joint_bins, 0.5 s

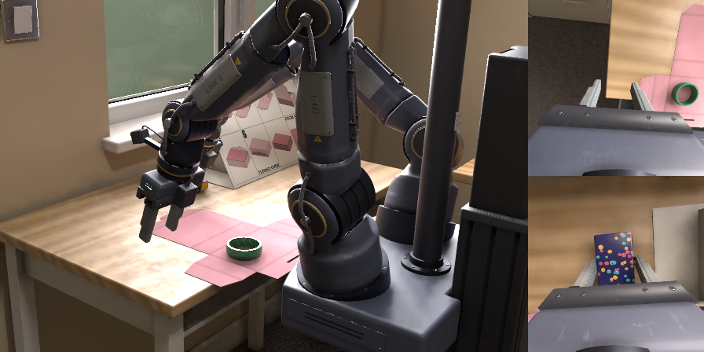R joints -10 57 -3 73 -39 32 35, 672 -121 25, 42 0 -91, 0 -100 0, 68. L joints -7 -5 -21 133 -31 30 5, 345 307 124, 34 0 -94, 0 -100 0, 55. Torso joints 430. Base. Camera -459 1104 609, 56 -77 -32, -80 -60 3

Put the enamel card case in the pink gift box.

118 115 124 146 127 126 137 146 128 128 128 128 128 128 128 127 128 128 128 128
